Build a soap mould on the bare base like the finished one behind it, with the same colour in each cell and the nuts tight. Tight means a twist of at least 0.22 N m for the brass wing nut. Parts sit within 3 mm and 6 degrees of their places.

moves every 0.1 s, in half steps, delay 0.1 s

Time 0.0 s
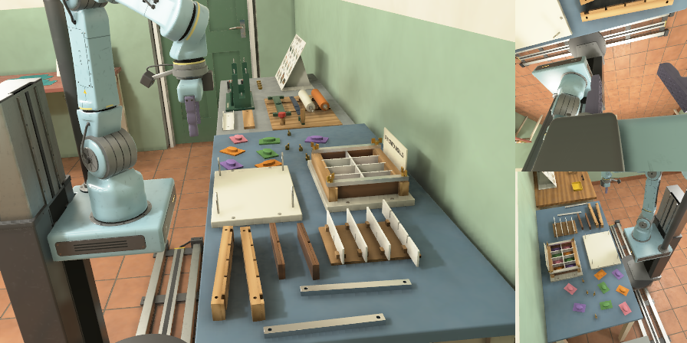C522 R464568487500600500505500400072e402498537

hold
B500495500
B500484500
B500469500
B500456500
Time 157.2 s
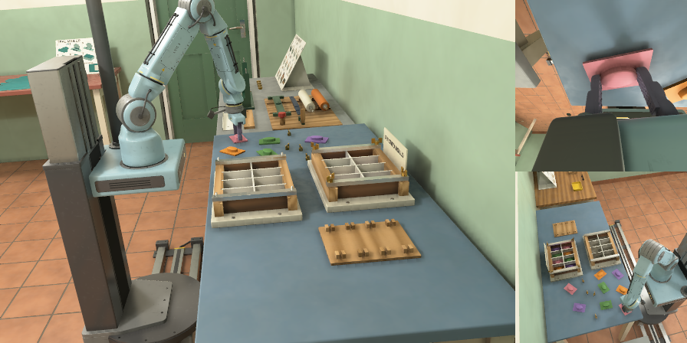C522 R470645695500600500530500405045e448520667

R500474500
R500484500
hold
hold
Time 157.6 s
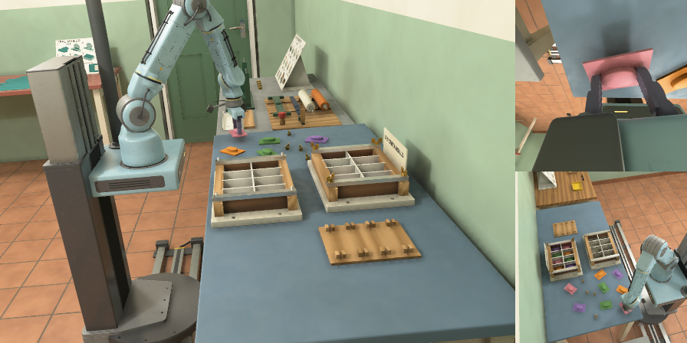C522 R470640695501600500530500405045e445517664

hold
R504478487500506500500
R508456470500512500500
R514442446500522500500
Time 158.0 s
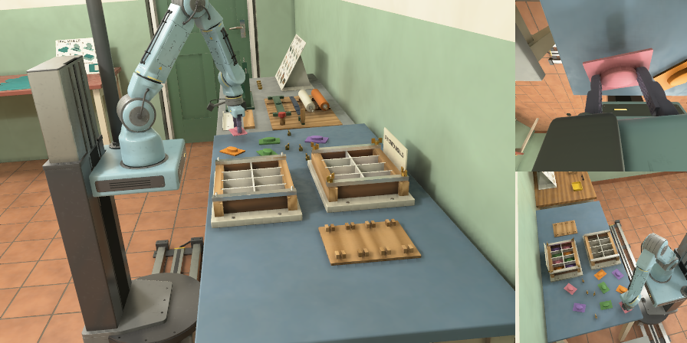C522 R471636693501600500527500404045e444516663

R521442429500530500500
R523454412500536500500
R527470401500542500500
R530486394500544500500
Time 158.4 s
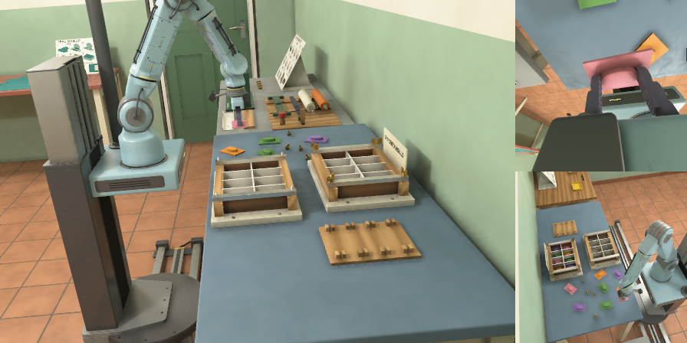C522 R475625676501600500503500400045e435509650

R530496392500544500500
R528500393500544500500
R528500393500544500500
R530500394500544500500
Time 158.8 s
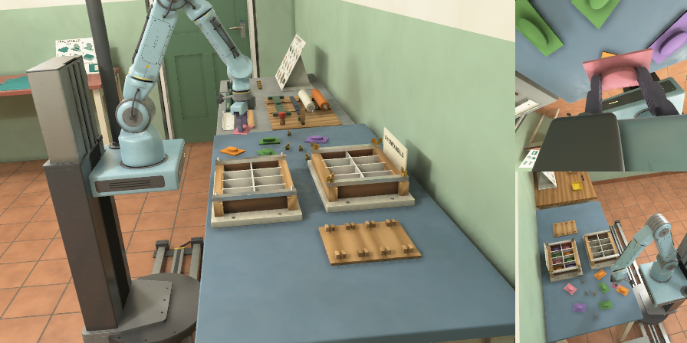C522 R482624652501600500469500405045e434508641

R532500396500544500500e514508456
R530500396498544500500e514508456
R528500395498544500500
R526500397500544500500
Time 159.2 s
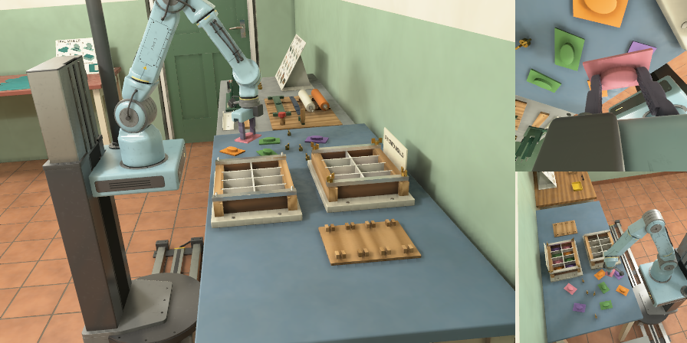C522 R488624629500600500439500421045e437509631

R528502397500544500500
R528502397500544500500
R530500396500544498500
R530500394500544498500
